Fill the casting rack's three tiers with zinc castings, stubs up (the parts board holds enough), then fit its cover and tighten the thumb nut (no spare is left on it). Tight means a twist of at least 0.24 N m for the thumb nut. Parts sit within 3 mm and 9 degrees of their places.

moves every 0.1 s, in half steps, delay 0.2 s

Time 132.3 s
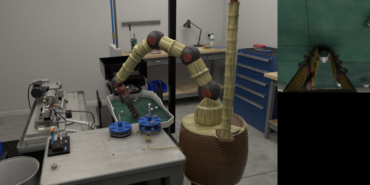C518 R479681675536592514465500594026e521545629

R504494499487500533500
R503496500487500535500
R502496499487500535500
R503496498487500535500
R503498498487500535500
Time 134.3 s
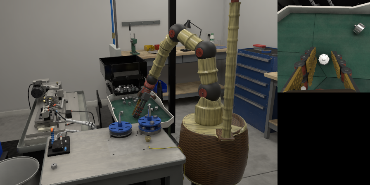C518 R481681676453587483465499594038e553537638

R503498498502498493500
R503498498503498485500
R502498496507500477500
R502500496510500470500
R503498498513500467500
R502498499513500467500
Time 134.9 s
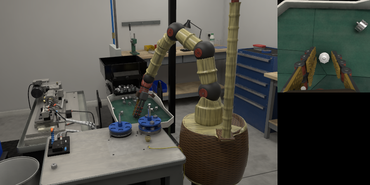C518 R481681676465592486465500594038e550536637

R502498499513500467500
R502500499513500467500
R502500499511500471500
R504498499507500480500
hold
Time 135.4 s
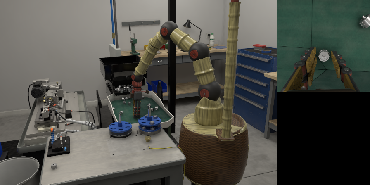C518 R481682676493600497465500594038e540534634

R502496499503500498500
hold
R500498497500500500500
hold
hold
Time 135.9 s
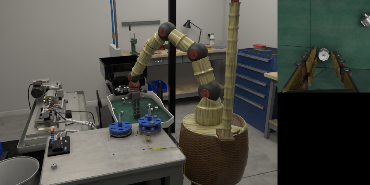C518 R481682676500600500465500594038e537535633

R500496497
R500496497500500500462
hold
hold
hold
hold
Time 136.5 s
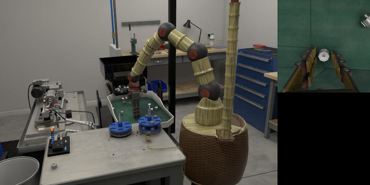C518 R481682676500600500465500594038e537535633

R500496497
hold
hold
R502496499
hold
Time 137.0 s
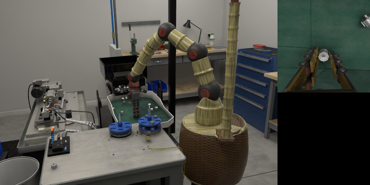C518 R481682676500600500465500594026e537535633

hold
R502478499
R503458498
R502428496
R503406488
R506402465500502500500
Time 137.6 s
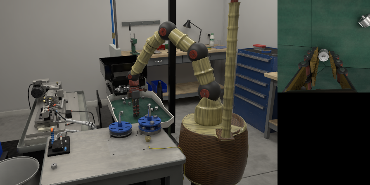C518 R481678676500600500465500594026e539533632

R510414441500504500500
R513428425499506498500
R514440413499506498500
R515450405499506498500
R516452402499506498500
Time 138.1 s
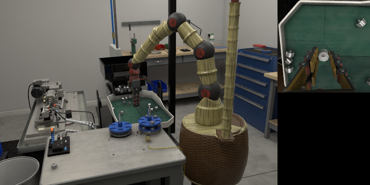C518 R483656664499600501467499595026e551520618

R516454402497506500500
R517454404497508500500
R518456403497508500500
R516456402497506500500
R516456402497506500500
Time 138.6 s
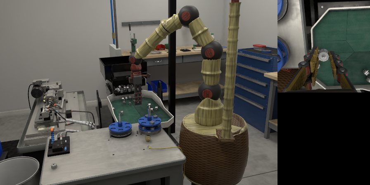C518 R487643639500600501473499596026e564512603

R517456404497506500500
R517456404497506500500
R517456404497508500500
R516462407496508498500
R515474408496506498500
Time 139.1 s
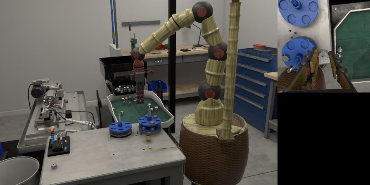C518 R491632612499600501479498598026e580508593

R514498413497506500500
R514520426497506500500
R511544451
R506564478
R504574495
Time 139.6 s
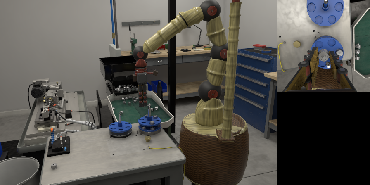C518 R495628588500600501486499599026e586507590

R503570500
R503556500e455506497
R504542502
R502520503
R504506502
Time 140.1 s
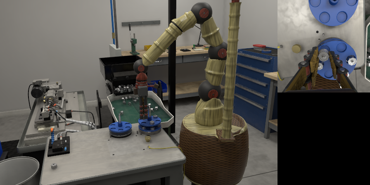C518 R495646585500600500486500599026e575510590

hold
hold
hold
hold
R501498504
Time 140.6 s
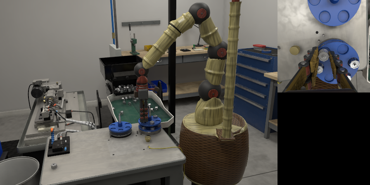C518 R496650585500600500486500599026e573510590

hold
hold
R502496503
hold
hold
R502506503
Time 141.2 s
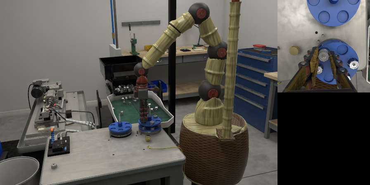C518 R495650586500600500486500599026e573510590

R504516505
R502518503
R503514500
R503508500
R504502502500500500510
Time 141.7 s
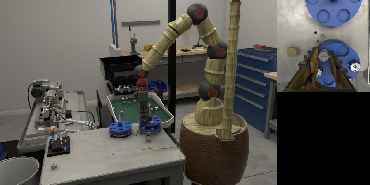C518 R495653586500600500486500599026e571511590

R504500502500500500509
hold
hold
hold
hold
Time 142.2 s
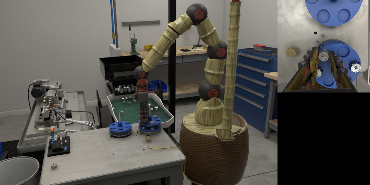C518 R496654586500600500486500599029e570511590

hold
hold
R504482502
R500462507
R488454534503492498500
R476462567508482497500
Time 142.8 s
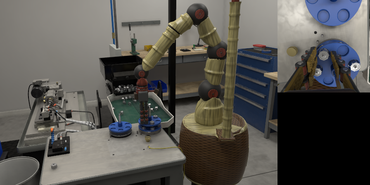C518 R496652586500600500486500599035e571511590

R466486590509474495500
R461504601511472494503
R461514603511472491500
R461514603512470493500
R462514605512470493500
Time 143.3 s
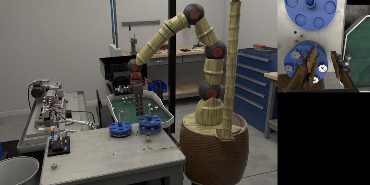C518 R487647606503600507467494594035e567511593

R464514604512472493500
R464516604511472491500
R461516603511470491500
R461516603513470490500
R463516602513472490500
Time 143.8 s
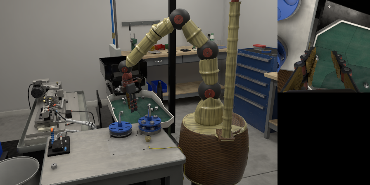C518 R476652634508598517442491581038e550516601

R463516602510472490500
R461514603510472490500
R461514603511472489500
R461516601510472487500
R461518601510472487500
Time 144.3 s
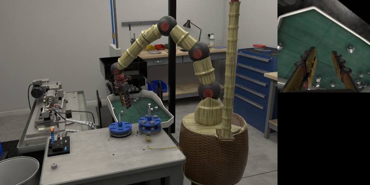C518 R465656662513595527422492563038e535525612

R462520598509472488500
R469534584507476490500
R476548567508482491500
R487550535506488495500
R496542511
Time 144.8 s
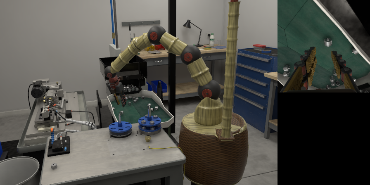C518 R455664687517592536410500543038e522538624

R502522499
hold
hold
hold
hold
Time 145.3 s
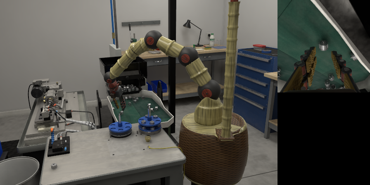C518 R453672690516591539408500539038e517545627

hold
R502496496
R504496495
hold
hold
hold
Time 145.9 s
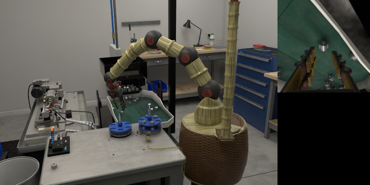C518 R453672690516591539408500539038e517545627

R502506499500502500500
R502518499
R502530499500502500500
R502534499500502500500
R502530499500502500500
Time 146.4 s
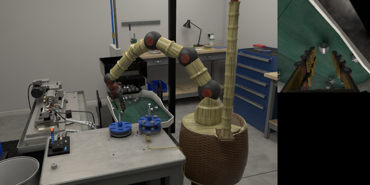C518 R453675690517591539408500540038e516546627

R502522499501502502500
R499508498
R500500497
hold
R503498498500500500462
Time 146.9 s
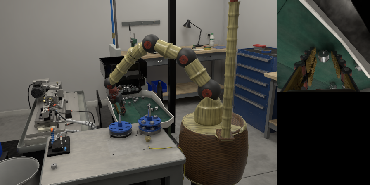C518 R453682690517591539409500542038e513550628

hold
hold
hold
hold
hold
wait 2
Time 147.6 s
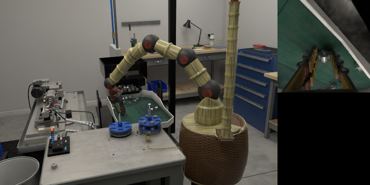C518 R453682690518591538409500542027e513551628

hold
hold
R502492499492500503500
R502488499486500508500
R503488500479500511500
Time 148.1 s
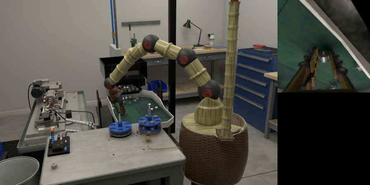C518 R453682690518591539409500542026e513551628

R503490500471500515500
R503494500467500516500
R503494500467500516500
R500494500467500516500
R500496500465500517500
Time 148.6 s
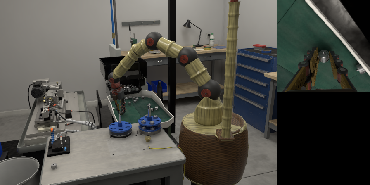C518 R453681690508598518409500542026e519547635

R503496500465500517500
R503496500465500517500
R503496500467500516500
R503498500468500517500
R502500499466500518500
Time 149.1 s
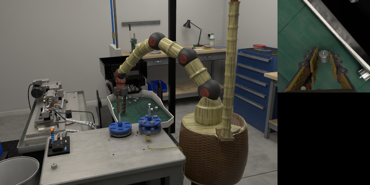C518 R453680691494599486409500542026e524550646

R502500499468500517500
R502498499473500514500
R502496499480500510511
R502498499489500506500
hold
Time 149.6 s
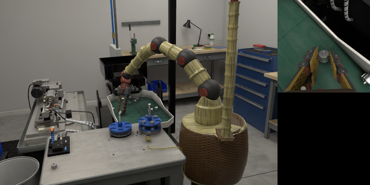C518 R453681691481589459409500542026e527558658

R502496496
hold
hold
R502496499502500499500
R502496499508500497500
